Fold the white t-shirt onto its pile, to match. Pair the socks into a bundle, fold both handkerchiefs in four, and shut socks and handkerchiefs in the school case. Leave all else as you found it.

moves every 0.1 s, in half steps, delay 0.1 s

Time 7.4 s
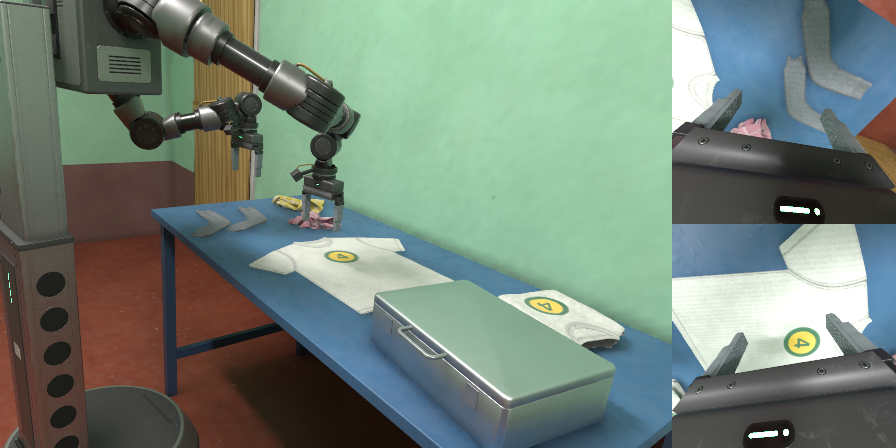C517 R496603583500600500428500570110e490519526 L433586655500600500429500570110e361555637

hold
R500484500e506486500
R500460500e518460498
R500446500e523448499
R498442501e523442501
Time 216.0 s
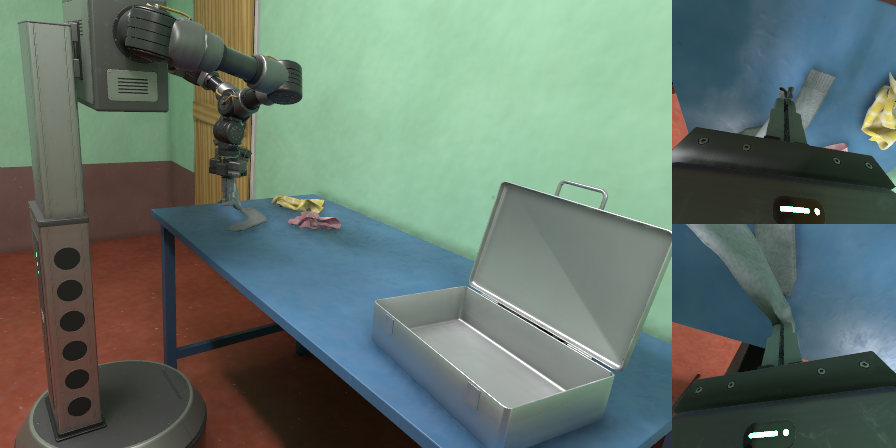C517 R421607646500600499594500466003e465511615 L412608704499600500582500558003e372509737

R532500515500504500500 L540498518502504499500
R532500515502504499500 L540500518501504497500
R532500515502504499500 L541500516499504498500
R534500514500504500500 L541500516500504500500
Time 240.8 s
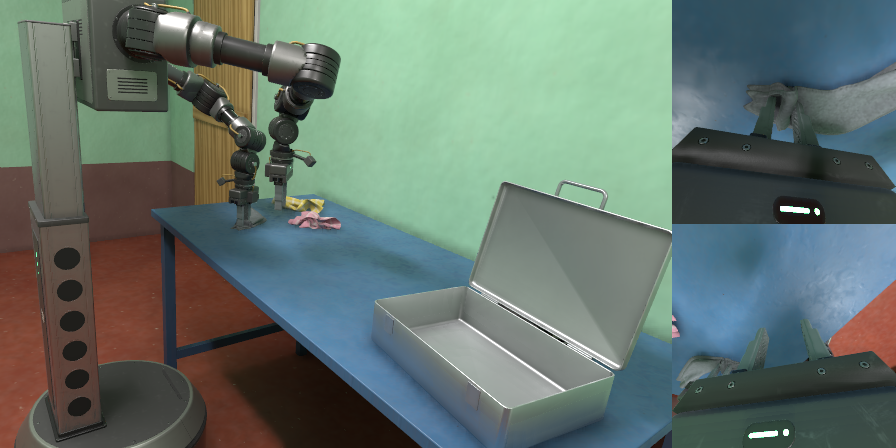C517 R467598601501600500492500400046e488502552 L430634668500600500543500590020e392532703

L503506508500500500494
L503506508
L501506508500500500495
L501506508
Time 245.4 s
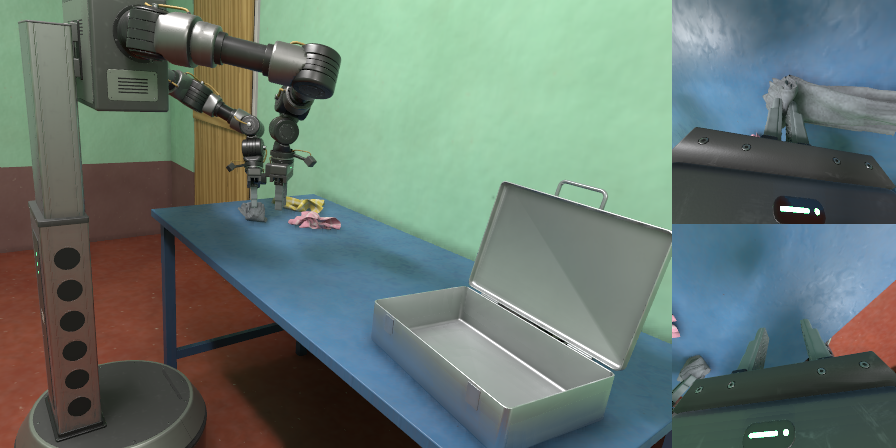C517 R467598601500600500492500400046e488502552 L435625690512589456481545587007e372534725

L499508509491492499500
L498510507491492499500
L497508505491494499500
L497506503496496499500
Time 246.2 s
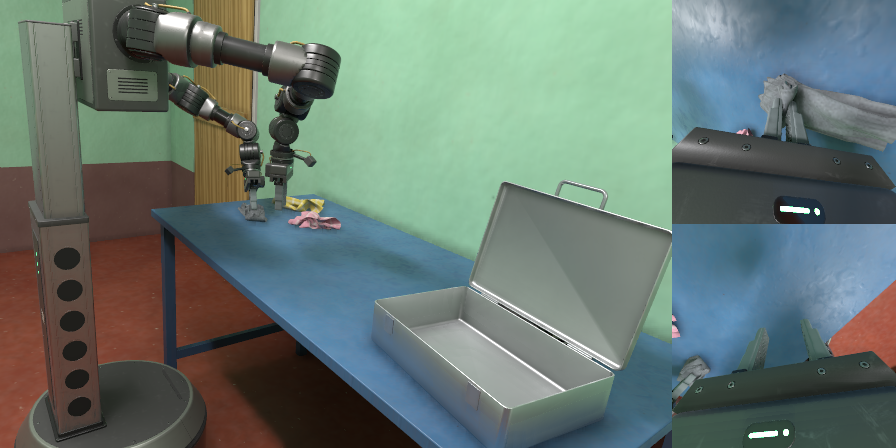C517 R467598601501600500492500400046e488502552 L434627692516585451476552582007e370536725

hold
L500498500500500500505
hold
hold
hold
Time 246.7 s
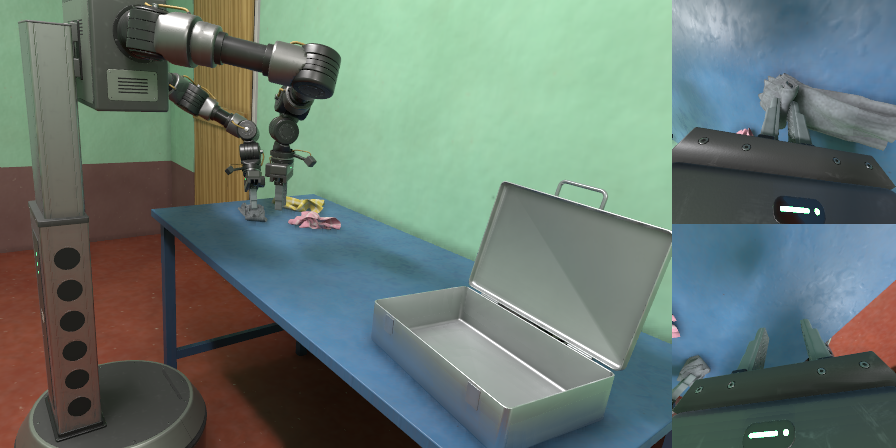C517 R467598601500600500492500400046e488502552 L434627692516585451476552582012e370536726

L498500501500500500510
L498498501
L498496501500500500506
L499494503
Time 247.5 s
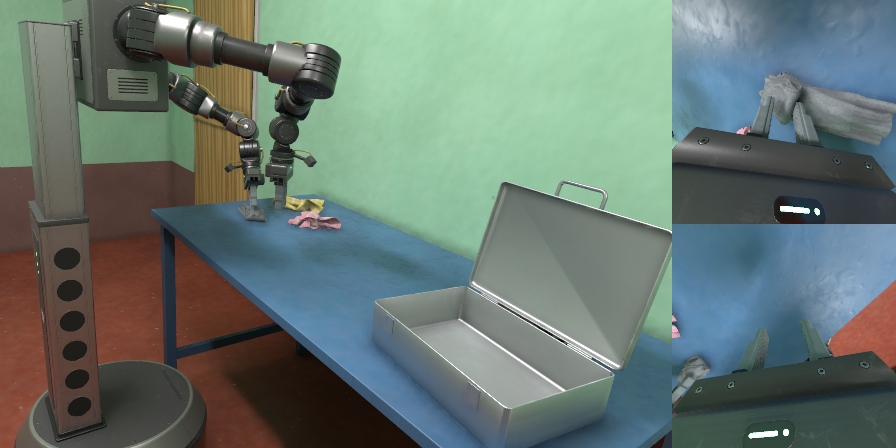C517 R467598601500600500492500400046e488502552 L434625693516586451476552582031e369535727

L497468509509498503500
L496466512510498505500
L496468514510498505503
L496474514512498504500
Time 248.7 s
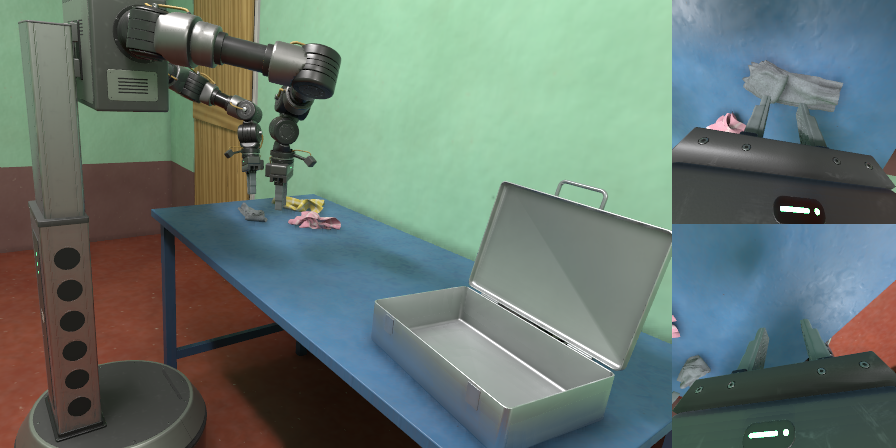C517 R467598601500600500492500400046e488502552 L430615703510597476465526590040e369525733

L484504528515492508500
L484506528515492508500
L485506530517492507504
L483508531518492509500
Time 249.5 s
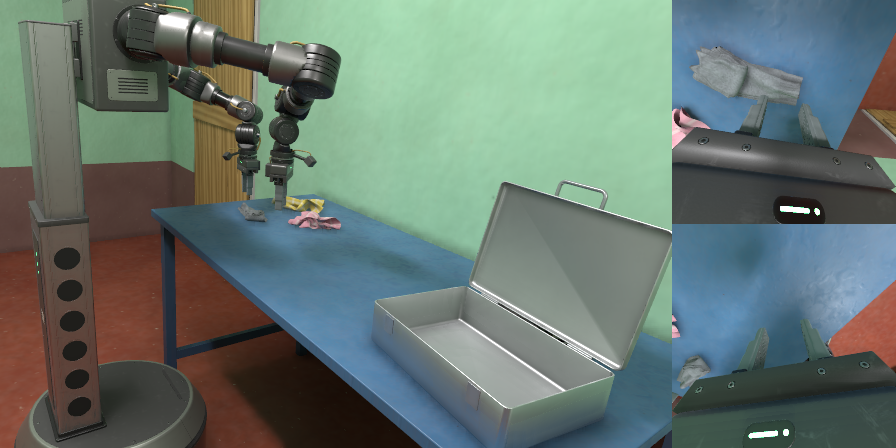C517 R467598601500600500492500400046e488502552 L424618715502600497453503588044e370524733

hold
L500510500
L500520500
L499524498
L501522497503500501504
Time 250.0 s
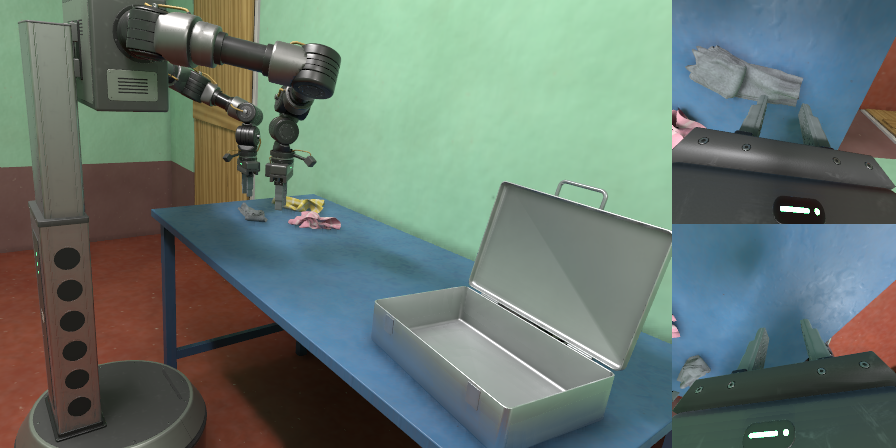C517 R467598601500600500492500400046e488502552 L424620715502600497453503588044e371526731

L501522497
L501522497
L500522500500500500497
L500522500
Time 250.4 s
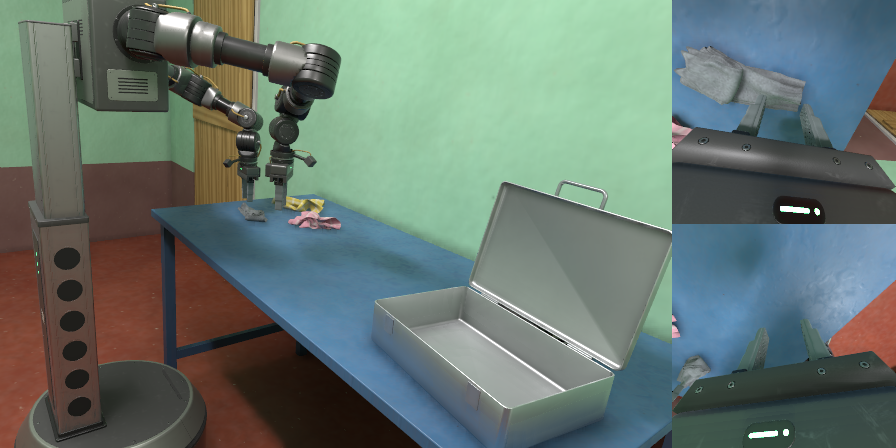C517 R467598601500600500492500400046e488502552 L425625714501600498453502588048e372528729

L500522500503500501500
L500522500e509506489
L501522497e509506489
L501520497
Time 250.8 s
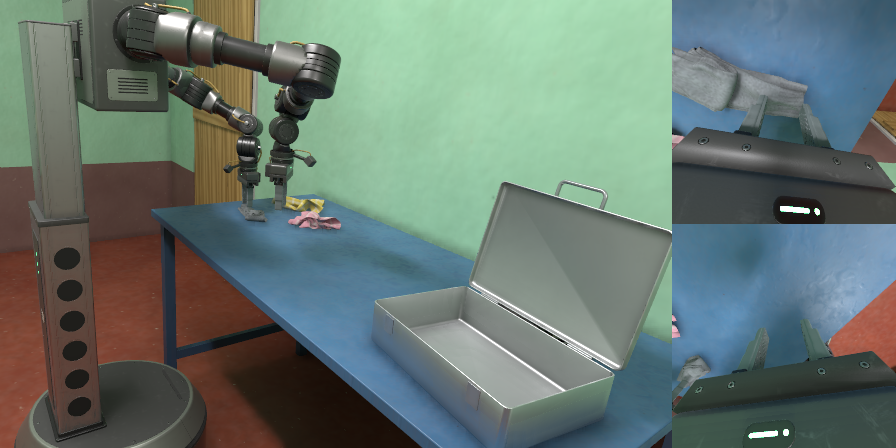C517 R467598601501600500492500400046e488502552 L425630714500600499453501588045e373530727

L499512498
L499504503502500499504
hold
L500500500500500500497
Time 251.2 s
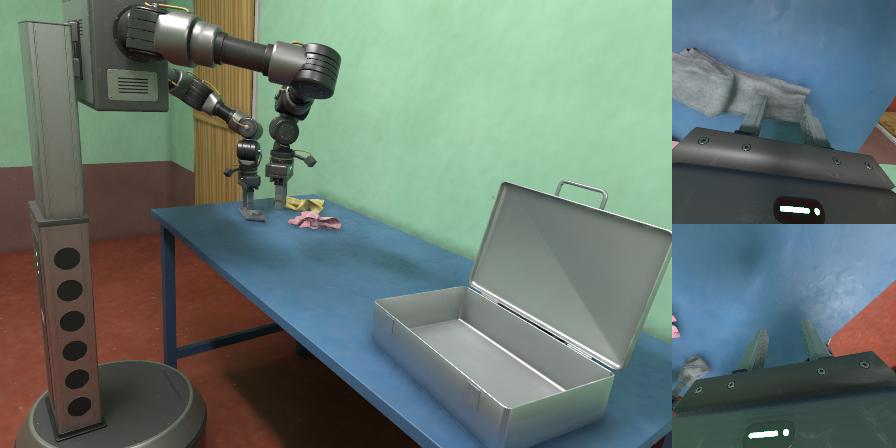C517 R467598601500600500492500400046e488502552 L425632714500600500453500588049e374531726

hold
hold
hold
L498502501
L498504501
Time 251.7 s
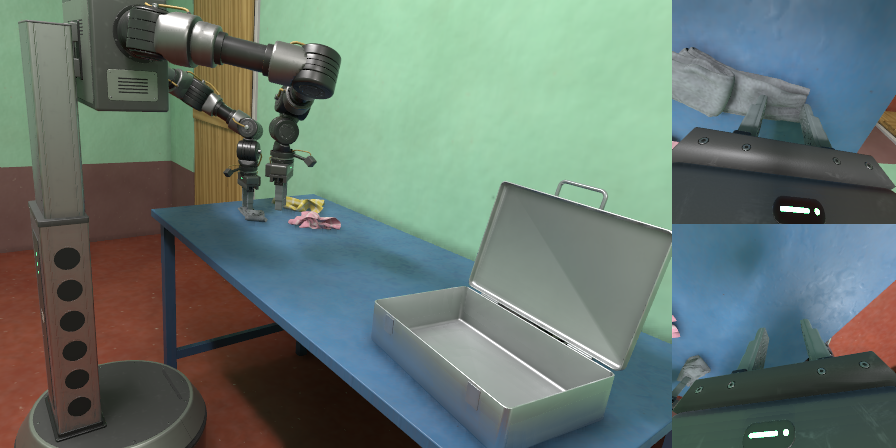C517 R467598601500600500492500400046e488502552 L425632714500600500453500588046e374531725

L500506500
L499506498
L499506498500500500495
L501506497
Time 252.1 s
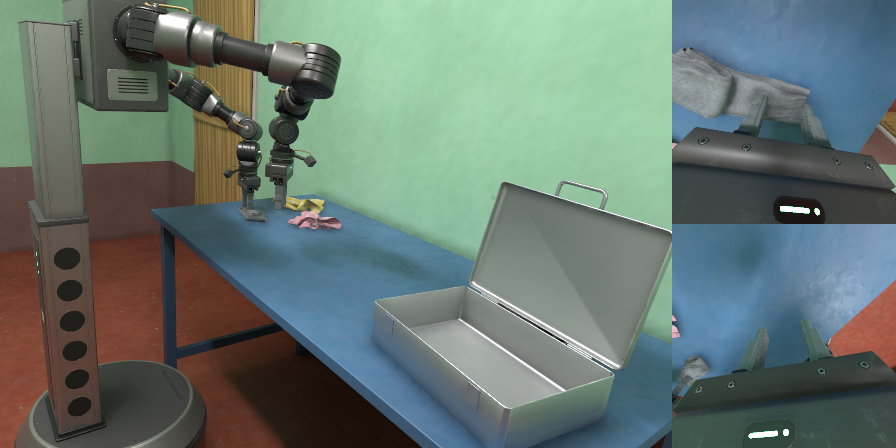C517 R467598601500600500492500400046e488502552 L425633714500600500453500588046e374532725

L501508497500500500490
L501506496
L503506495500500500496
L503506495
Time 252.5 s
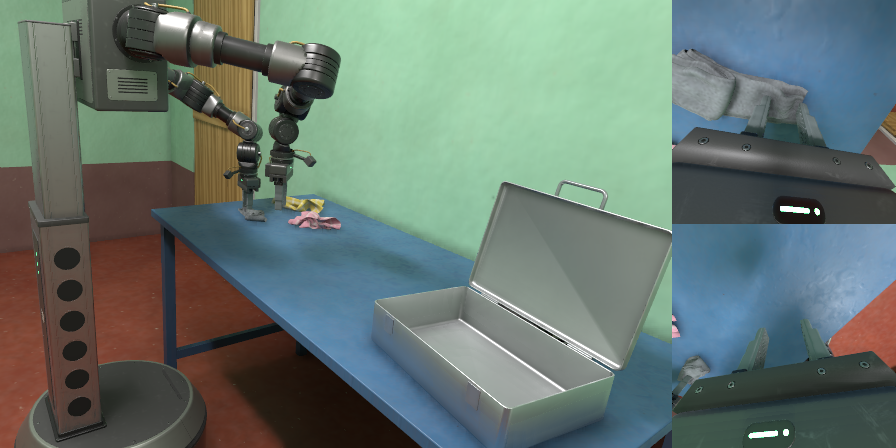C517 R467598601501600500492500400046e488502552 L425634714500600500453500588036e374532724

L501506496500500500494
L503506495
L503506495498500501495
L503506495
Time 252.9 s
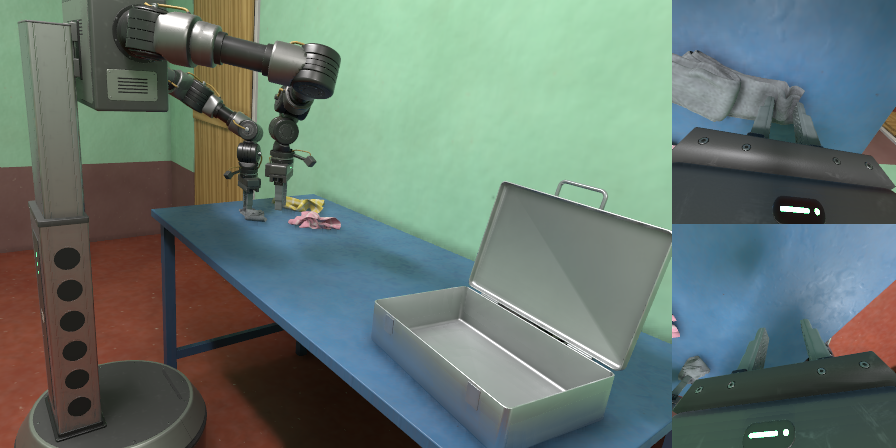C517 R467598601501600500492500400046e488502552 L425634713500600501453500588027e375532724

L501506496500500500495
L503506495
L501506496499500498495
L503506495
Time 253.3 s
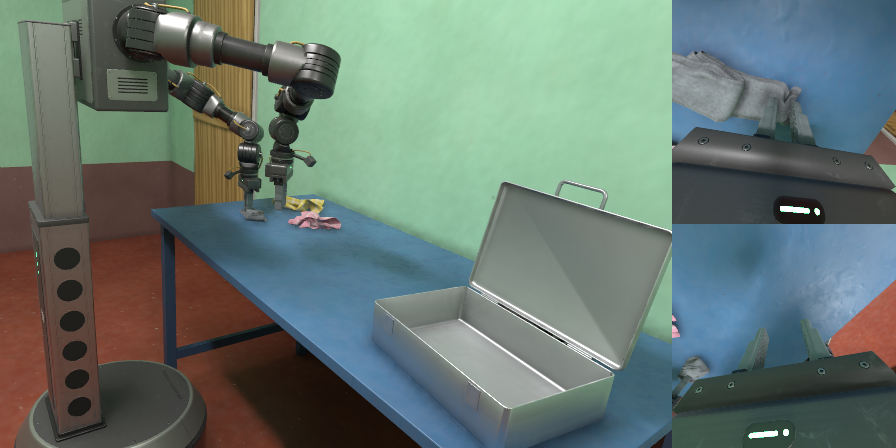C517 R467598601501600500492500400046e488502552 L426634712500600500453499588018e376533723

L501506496498500501495
L501506496
L503506495500500500496
L502506493
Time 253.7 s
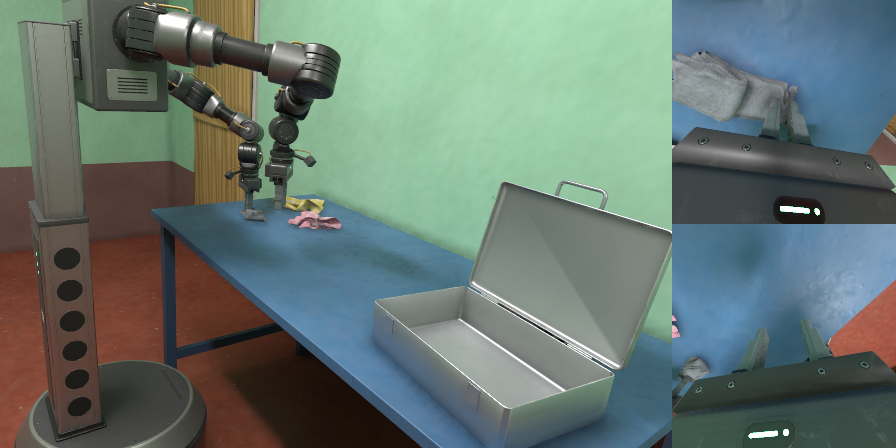C517 R467598601501600500492500400046e488502552 L426634712500600500453500588011e376533723

L502506493500500500495
L502506493500500500495
hold
hold
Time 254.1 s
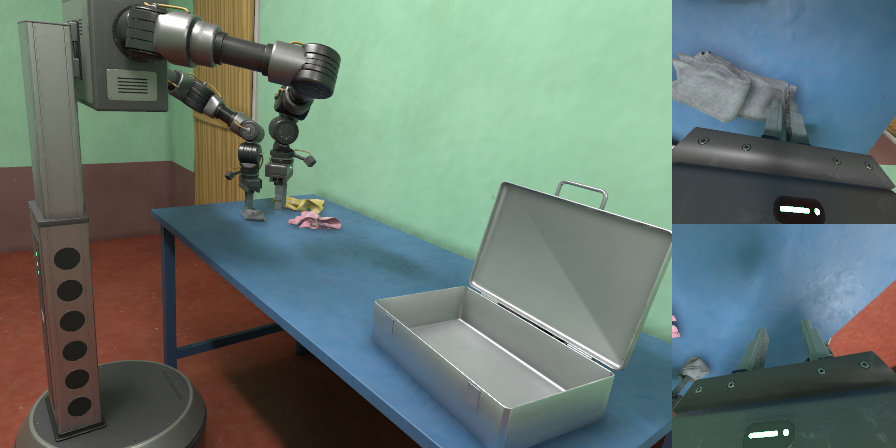C517 R467598601501600500492500400046e488502552 L427634711500600500453499588007e376533722

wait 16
L501496497
L501488497
L503482497500502500500
L503480495
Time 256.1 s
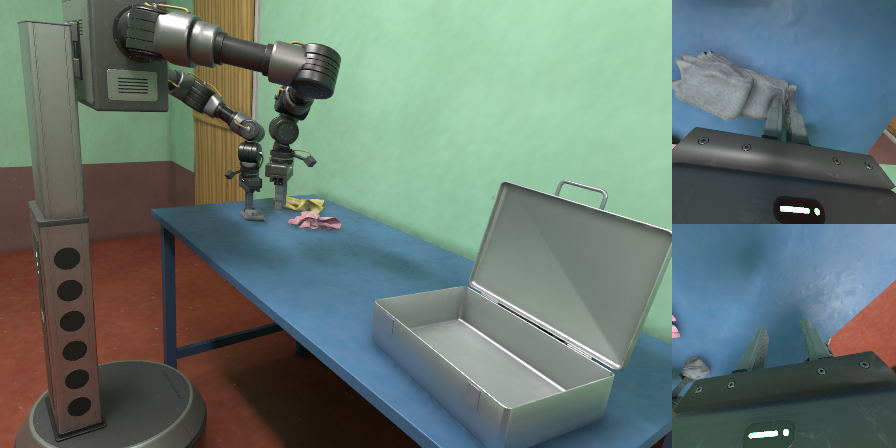C517 R467598601500600500492500400046e488502552 L427633710500600500453500588007e376532723

L504480492501502502500
L504480492503502501500
L506482492503502501500
L506484492503502501500
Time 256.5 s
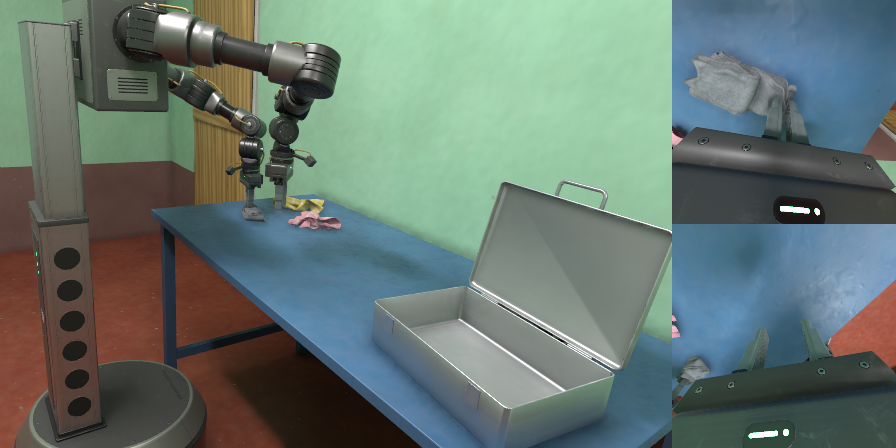C517 R467598601501600500492500400046e488502552 L428629709499600501454499589007e377530723

L507484489503504503500
L506482487505506503500
L508482485508506504500
L509484482508508504500
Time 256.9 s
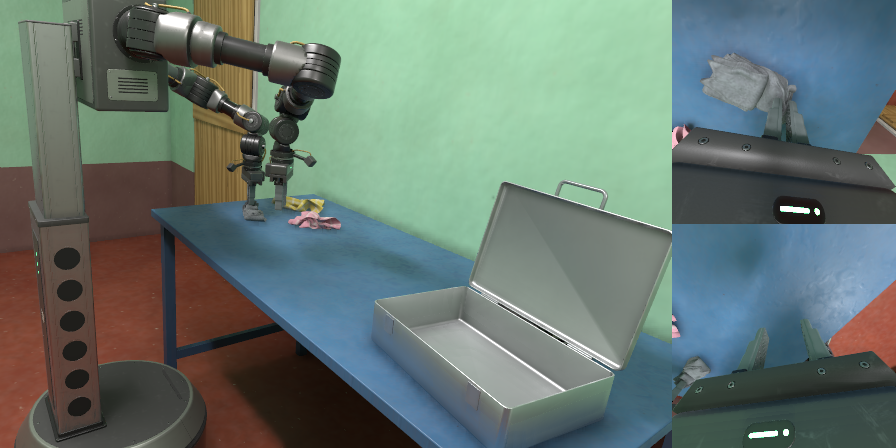C517 R467598601500600500492500400046e488502552 L429625707498600504457496590007e380528722

L512486479509510503500
L512488479509510503500
L511490477509510503500e529488474
L510492480511510503500e531484473
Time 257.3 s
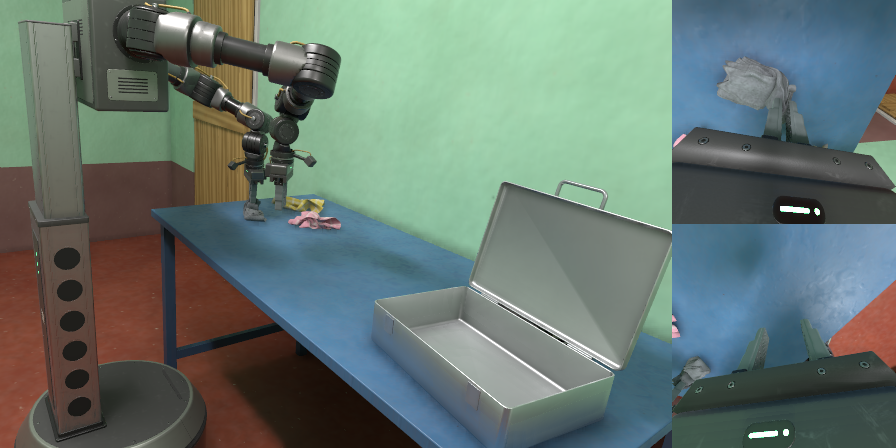C517 R467598601500600500492500400046e488502552 L431622703496599510463489592007e385527718

L508496480511510503500e530488471
L508500480512510504500e529490465
L506504481512512504500e530492463
L506502481512512504500e529492461
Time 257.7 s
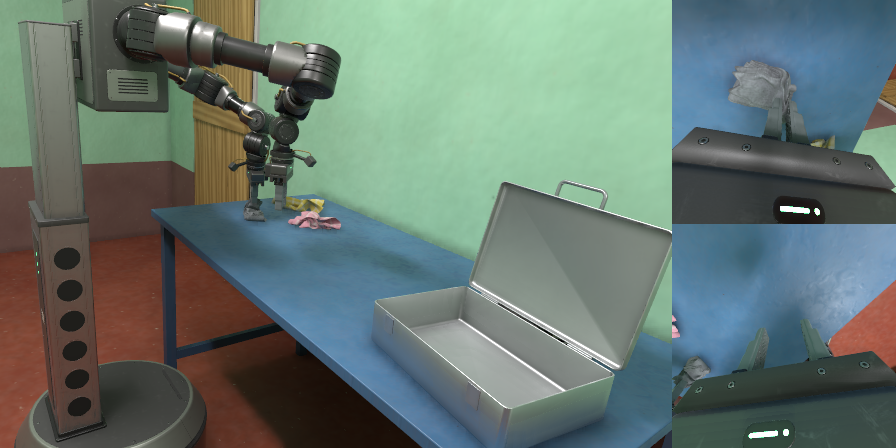C517 R467598601500600500492500400046e488502552 L433621698495598519470481593007e391524711

L506504481512512504500e527494460
L507504483512510504500e524496458
L505504484512510504500
L504504486512510504500
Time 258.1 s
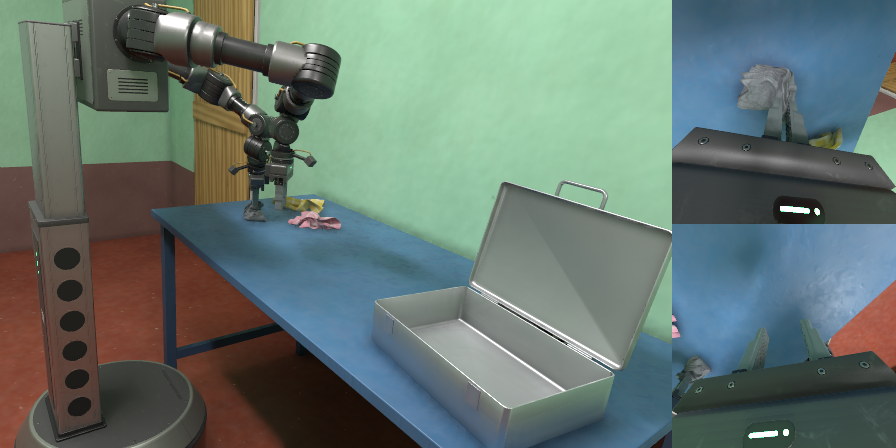C517 R467598601501600500492500400046e488502552 L435622694494596528479471593007e398523701

L502506487509510503500
L503506489509508501500
L501506489509506501500
L501508491509506501500
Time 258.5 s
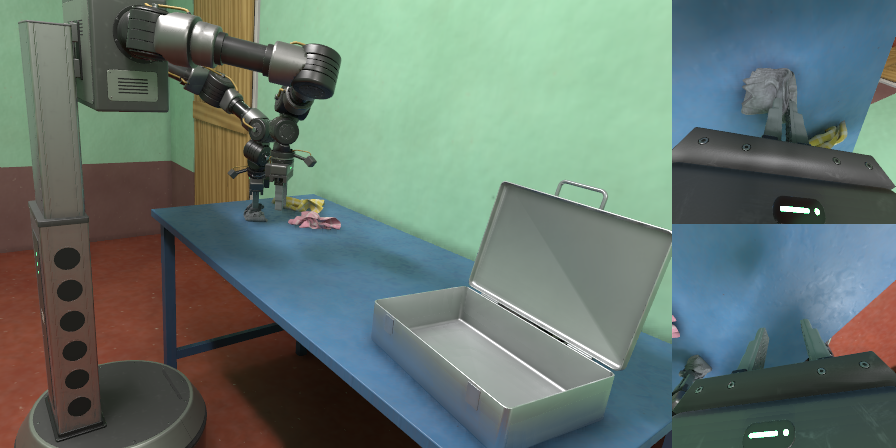C517 R467598601500600500492500400046e488502552 L436623692494594535485465592007e400524696

L500510494507506502500
L499510492505506503500
hold
hold
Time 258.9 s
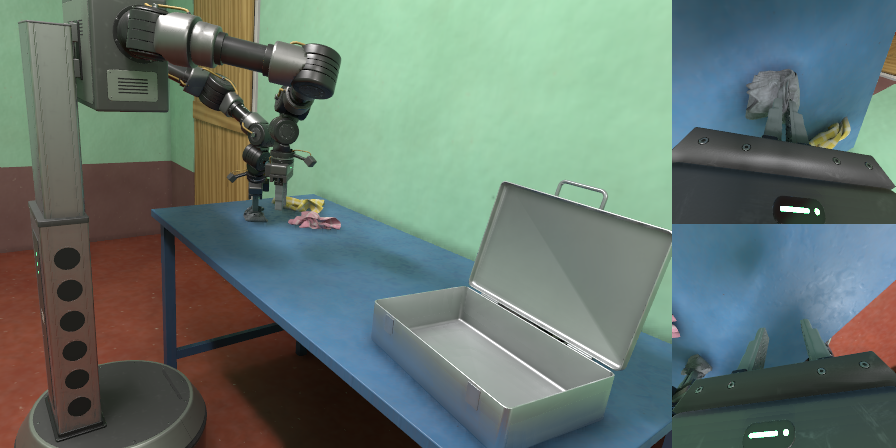C517 R467598601500600500492500400046e488502552 L436625690494592540489460591007e401526691

hold
hold
hold
L502500499500500500505
L501500497497500499515
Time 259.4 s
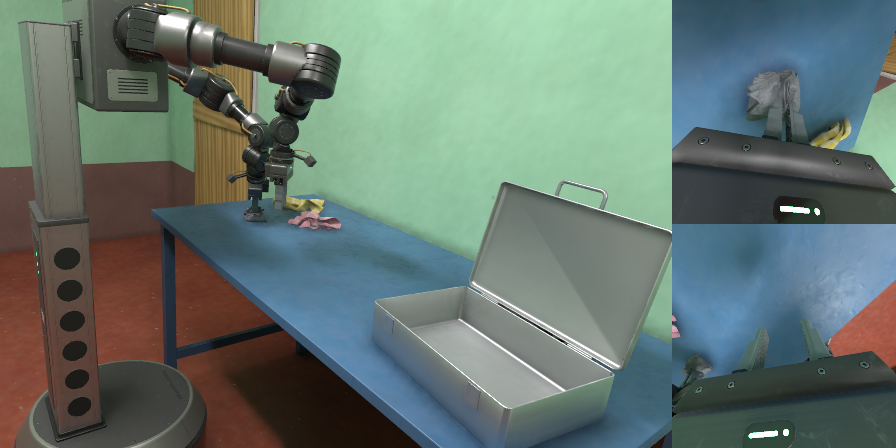C517 R467598601500600500492500400046e488502552 L436625690494591540490459591009e401526690

hold
L499498498496500499504
L499498496496500499500
L501500496496500499500
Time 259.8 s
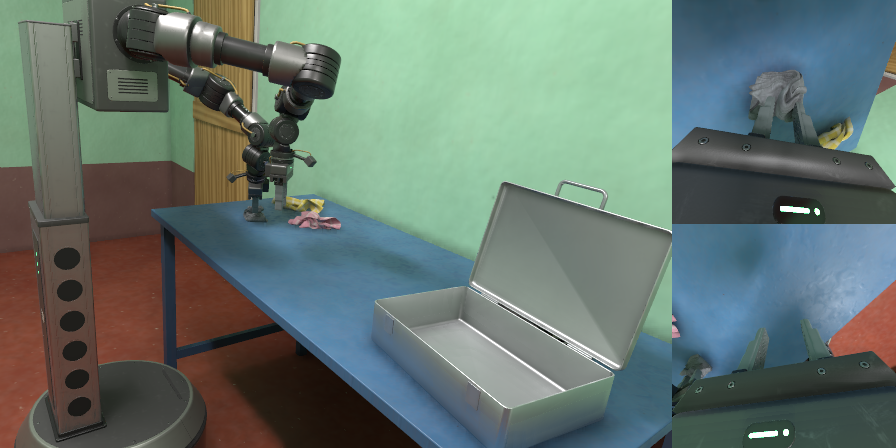C517 R467598601500600500492500400046e488502552 L436625689495592538490462592026e401526691

L500500494496500499500
L501500491494500500500
L501500489493500498500
L500500487493500498500
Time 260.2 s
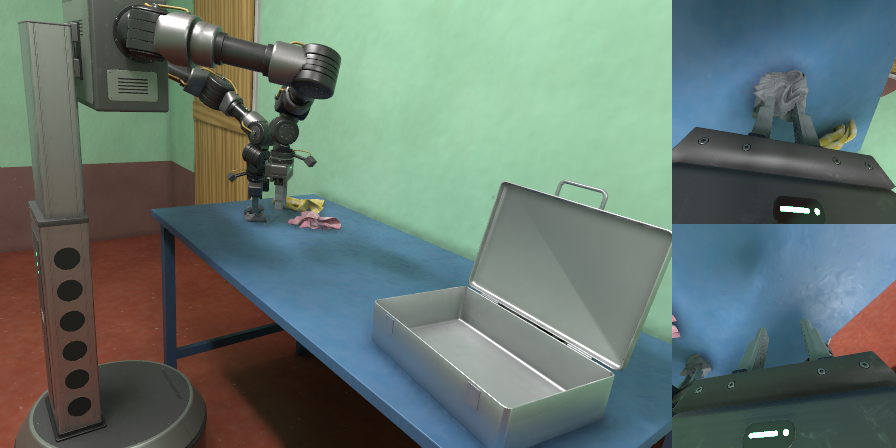C517 R467598601500600500492500400046e488502552 L436625688495594534489465593026e400526693

L502500487493500498500
L501500485493500498500
L501500483491498499500
L502500480492498501500
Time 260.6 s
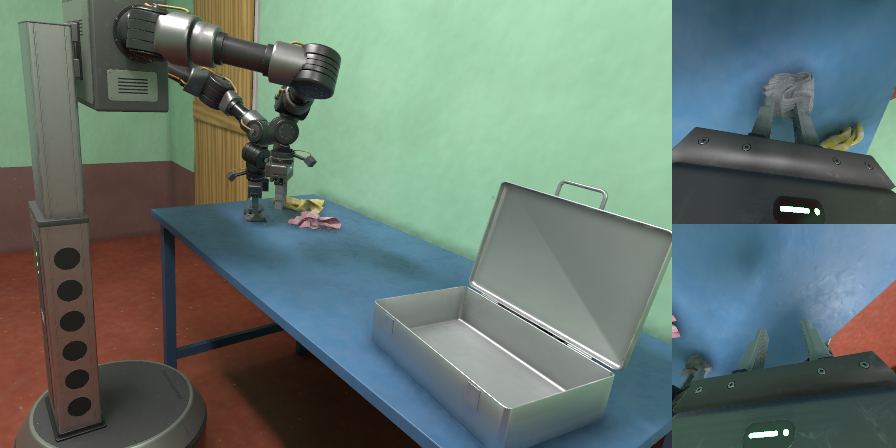C517 R467598601500600500492500400046e488502552 L436625684496595529489470595026e400526695

L503500478491500499500
L503500476491500499500
L501500479491500499500
L503500476491500499500
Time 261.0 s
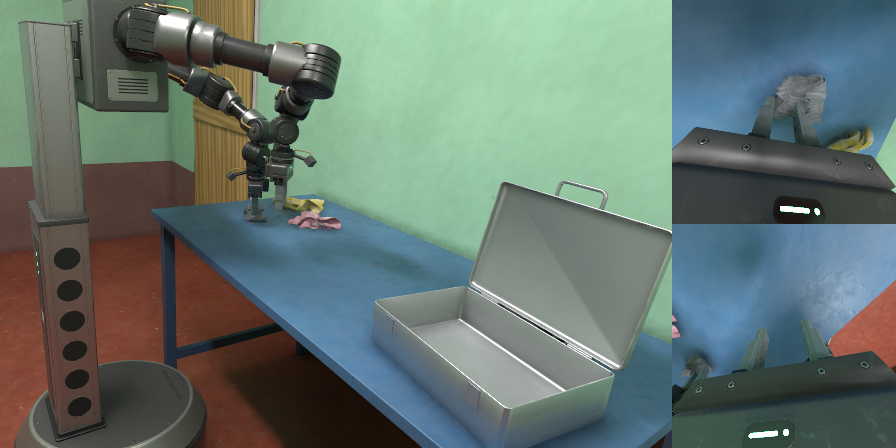C517 R467598601500600500492500400046e488502552 L437625680497597523488477596026e399526695

L501500485494500500500
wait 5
L498500501
L498502501
hold
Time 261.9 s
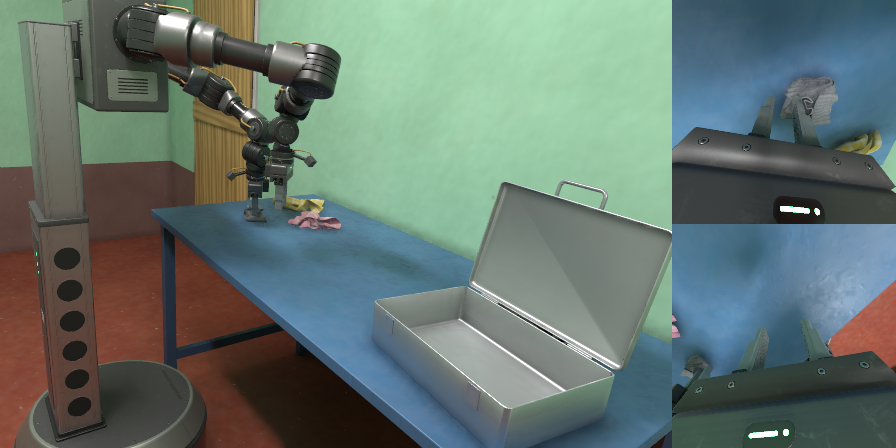C517 R467598601500600500492500400046e488502552 L437625677497598520488480597026e399526695

hold
hold
L501492496495500497500
L501486489491500497505
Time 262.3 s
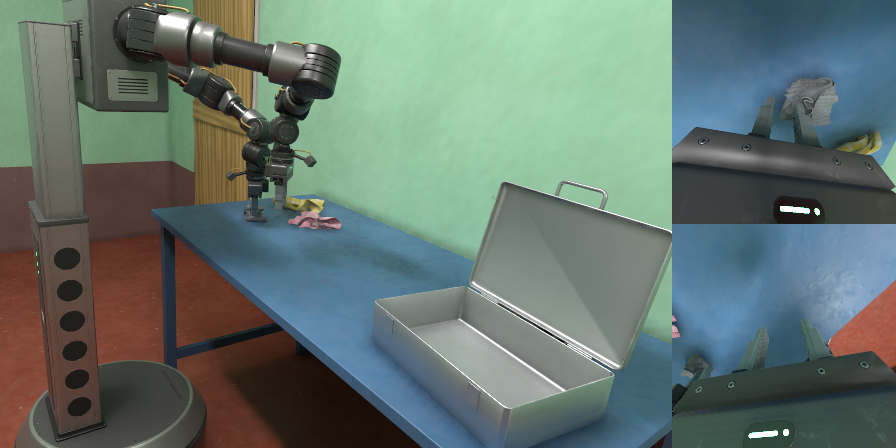C517 R467598601500600500492500400046e488502552 L437625677497598519488480597026e399526695

L501480489489500497500
L501480489489500499500e496484520
L501478491489500499500e498482520
L501476491491500499504
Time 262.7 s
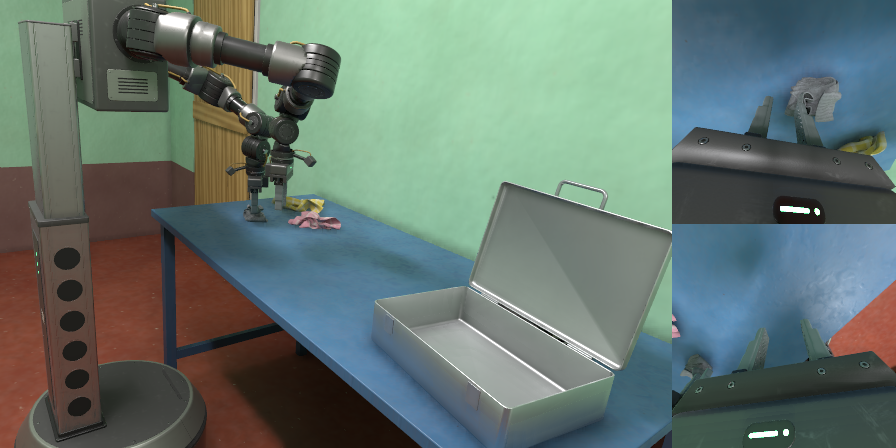C517 R467598601500600500492500400046e488502552 L437621675499599511488489599031e398523701

L502472493491500499500
L500472494491502499507
L501468496491500499500
L501466496491500499508
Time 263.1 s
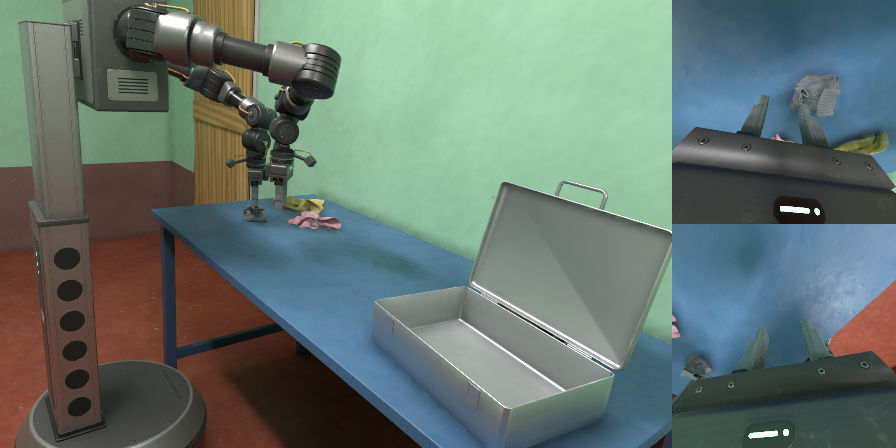C517 R467598601500600500492500400046e488502552 L438614673500600504488496599042e396520706

L501464496494500500500
L499466496494500500500e501470516
L499476498
hold
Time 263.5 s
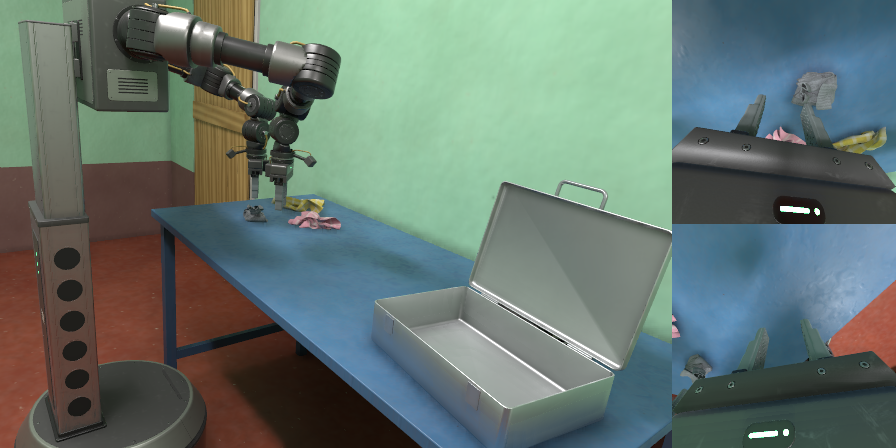C517 R467598601500600500492500400046e488502552 L438608673501600500488500599050e396515709

hold
hold
R494504519500510500503 L502490533501504497500
R487506536503518501506 L505478566503506497503
R481508546504522501500 L508472582503508497500
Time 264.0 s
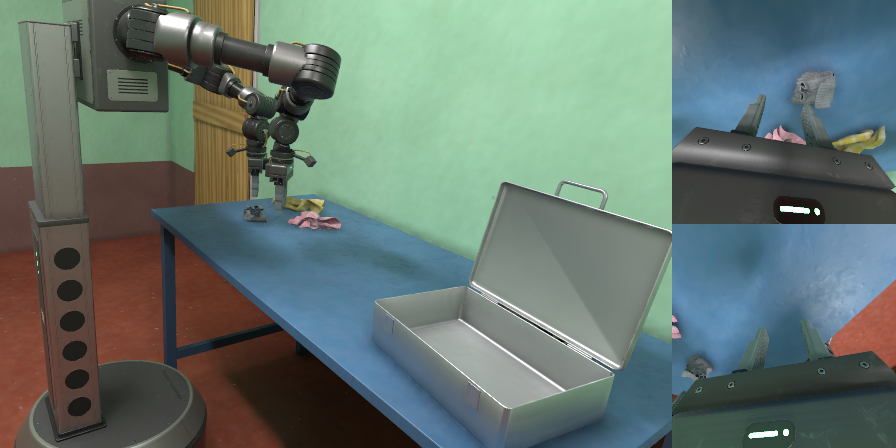C517 R466598603500600500489500401046e488503553 L438607675501600501489500599050e395514711

R482508548504522501506 L506474582503508497500
R483508545503522501500 L506476576503508495495
R485508543503522501503 L507476571503508495494
R483508544504522501500 L506474570503506497500
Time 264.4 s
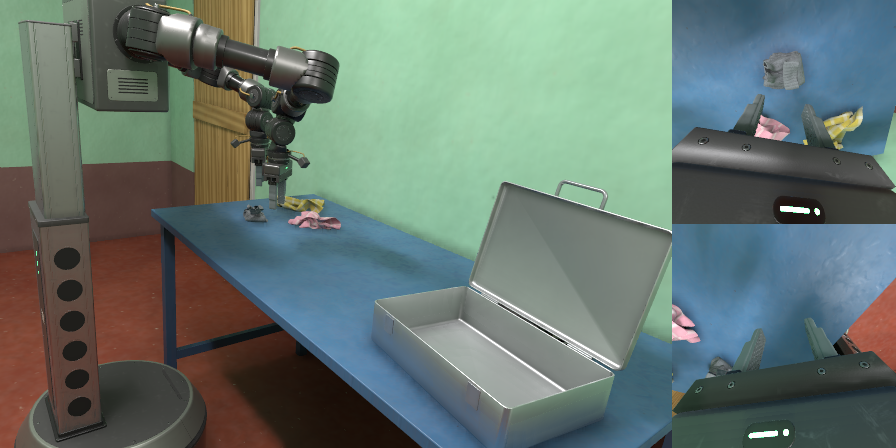C517 R463600613500600502473502404056e488506561 L440601692504600502495498600053e390508720

R483506545504520501503 L505476568503506497500
R483506545504520501500 L507478565503506497500e483470525
R483508545503522501503 L506480563503506497500
R483508544503522503500e491508537 L505480559503506497500
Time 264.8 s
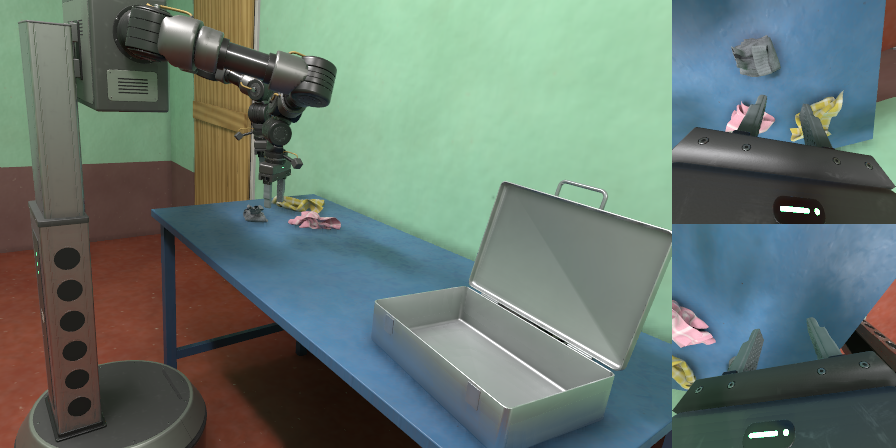C517 R459602622500600505458505409062e486509569 L441596706507600504500496600047e386503726

R483508544505522503503 L504480556503506497500
R483508544504522501500 L506482549503506497500
R483508545503520501504 L504484545504504499503
R485506545503520503500 L504486543502504499500
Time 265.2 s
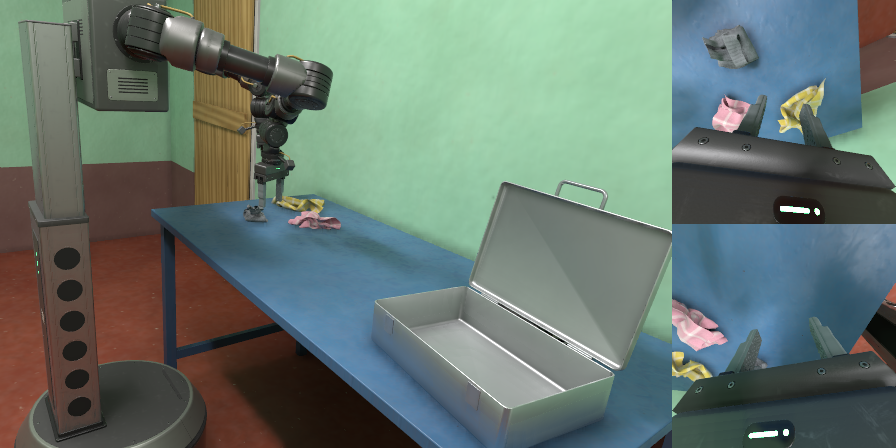C517 R456604632499600508443506418068e484512577 L442592718509599506504494600047e383499730

R483508545505522503503 L502486539501504497500
R483508544505522503500 L502488533501502497496
R483508544503520503503 L503490528502502499500
R485508545503520503500 L503492522502502499500
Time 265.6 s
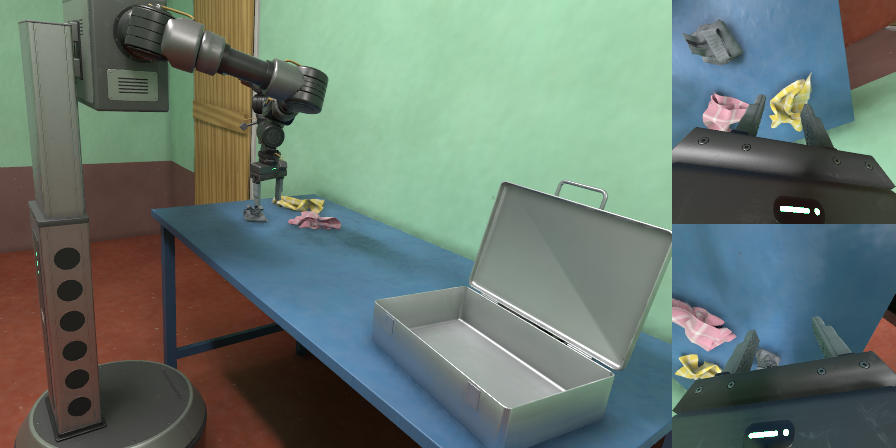C517 R452605643499599511430507429078e480516586 L443589728511599507507492599050e381496732

R485508543503522501503 L501494516502502499500
R483508544503522503500 L500496513
R483506545505520503503 L501498508
R483506545505520503500 L501498504
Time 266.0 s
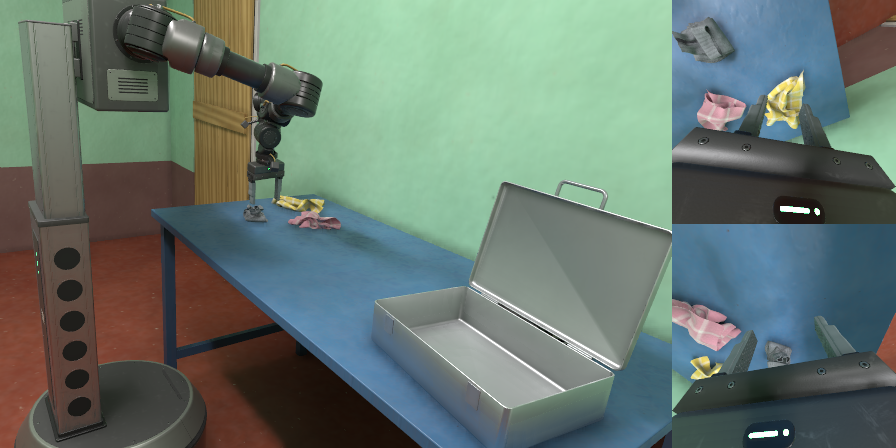C517 R449607651498599512420506440081e477518592 L443588731511599508508491599045e380496733

R483508544503522503504e481508532 L500498500
R483508544503522503500e480508534
R485508545503520503503e479510532
R483508545504520505500e478512528
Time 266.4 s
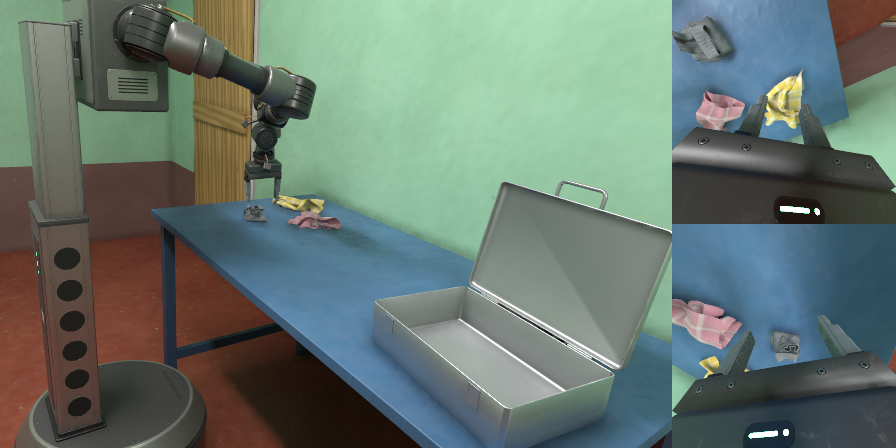C517 R445609662498599516411506455091e472521600 L443588731511599508508491599045e380496733

R483506545504522505503
R483508544503522503500
R484508541503520503503
R485508543503520503500
